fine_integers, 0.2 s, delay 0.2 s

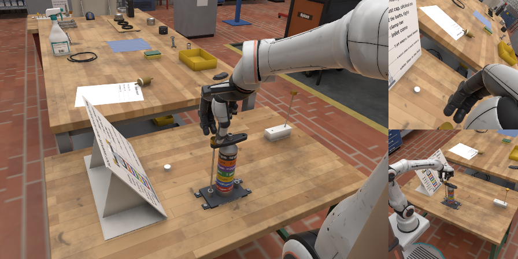R 517 -6 267, 0 -1 -100, 100 5 0, 33, tips 21 39 176, 34 94 178, 9 94 178, -14 57 94, -31 55 84. Base. Camera -100 295 725, 78 -30 -55, -34 -94 3
51684,-551,26719,21592,22757,-121,3334,2142,3897,17609,3352,9371,17802,881,9351,17801,-1386,5681,9359,-3057,5538,8426,0,0,0

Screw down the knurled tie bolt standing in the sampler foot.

51547,-561,26766,17863,25807,-4,3352,2160,3910,17610,3349,9365,17804,883,9344,17804,-1390,5685,9362,-3022,5608,8376,1,3,0
